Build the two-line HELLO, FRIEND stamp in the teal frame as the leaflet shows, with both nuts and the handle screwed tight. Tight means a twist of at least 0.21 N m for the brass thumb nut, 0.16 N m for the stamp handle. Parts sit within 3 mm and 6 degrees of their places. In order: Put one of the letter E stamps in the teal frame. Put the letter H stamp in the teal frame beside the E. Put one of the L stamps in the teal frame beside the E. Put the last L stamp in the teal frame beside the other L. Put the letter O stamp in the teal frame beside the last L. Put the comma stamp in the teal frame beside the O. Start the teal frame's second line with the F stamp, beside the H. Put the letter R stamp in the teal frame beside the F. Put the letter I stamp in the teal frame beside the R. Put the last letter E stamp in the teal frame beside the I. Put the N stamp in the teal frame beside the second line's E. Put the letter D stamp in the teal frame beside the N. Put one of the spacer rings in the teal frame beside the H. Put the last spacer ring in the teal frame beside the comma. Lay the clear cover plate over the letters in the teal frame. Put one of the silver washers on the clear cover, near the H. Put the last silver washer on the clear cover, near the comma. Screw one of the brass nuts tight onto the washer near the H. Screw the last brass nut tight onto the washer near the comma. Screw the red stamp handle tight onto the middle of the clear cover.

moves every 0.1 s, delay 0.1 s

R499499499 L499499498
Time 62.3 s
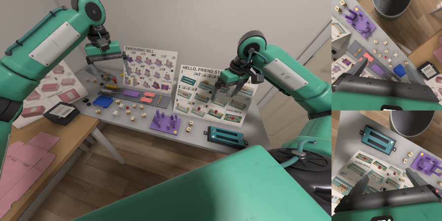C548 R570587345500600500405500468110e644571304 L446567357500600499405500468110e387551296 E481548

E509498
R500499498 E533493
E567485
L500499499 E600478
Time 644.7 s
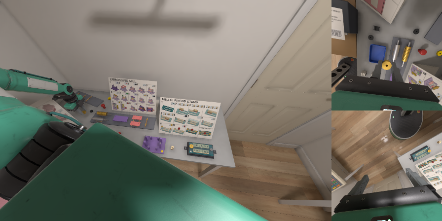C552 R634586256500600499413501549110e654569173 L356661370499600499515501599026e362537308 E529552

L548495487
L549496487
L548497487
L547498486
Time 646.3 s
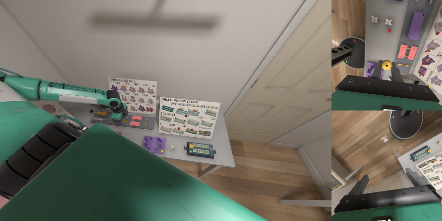C552 R634586256500600499413500549110e653569173 L436658348499600499516501599026e363556315 E529552

L549501487
L549501488
L548501487
L547501485
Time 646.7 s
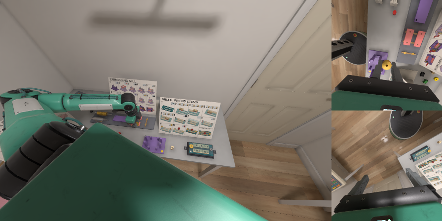C552 R634586256500600499413500549110e653569173 L457658343499600499516501599026e370582319 E529552

L547501484
L548501485
L548502485500499499500
L548503485
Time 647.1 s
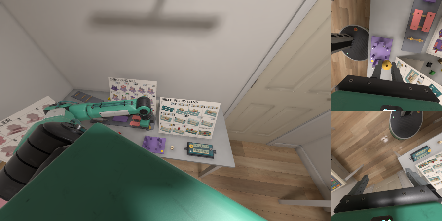C552 R634586256500600499413500549110e653569173 L477659336499600499516501599026e386605323 E529552

L548503484
L548502484
L548502485
L548502487500500500500e552514515
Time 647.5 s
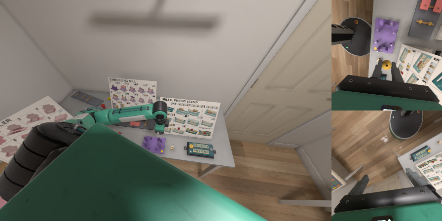C552 R634586256500600499413500549110e653569173 L498660330500600499515501599026e406620327 E529552

L548503490e551508516
L547504491e550503515
L546505490e548501513
L547506490e549503507
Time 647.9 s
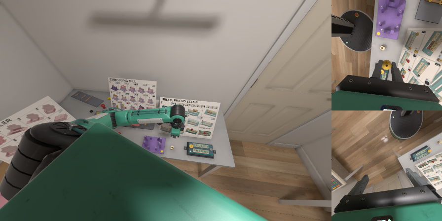C552 R634587256500600499413500549110e653569173 L519662325499600499515501599026e428625332 E529552

L547507490
L547508491
L546509493
L547508494
